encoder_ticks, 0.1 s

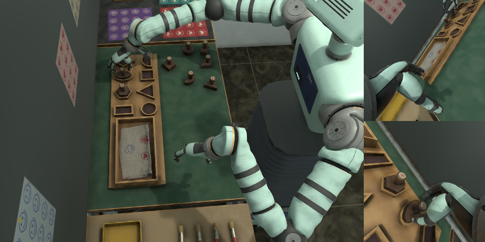R joints 71 47 -55 55 82 -57 27, 709 -278 60, 0 -2 -100, 98 20 0, 46, tips 12 10 104, 18 69 105, 3 69 105. L joints 45 52 -28 129 79 -110 81, 473 173 137, 0 0 -100, -97 26 0, 81, tips 13 10 103, 18 -89 104, 3 -90 106. Torso joints 207. Base. Camera 581 623 1095, -7 -53 -85, -100 9 3
2854,2577,1425,2679,2976,1396,2359,46,12,10,104,18,69,105,3,69,105,2557,2644,1732,3516,2949,800,2969,81,13,10,103,18,-89,104,3,-90,106,207,0,0,2048

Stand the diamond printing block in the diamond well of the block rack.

2857,2581,1426,2686,2977,1389,2366,46,12,10,104,18,69,105,3,69,105,2557,2644,1732,3516,2949,800,2969,81,13,11,104,18,-89,104,3,-90,106,207,0,0,2048
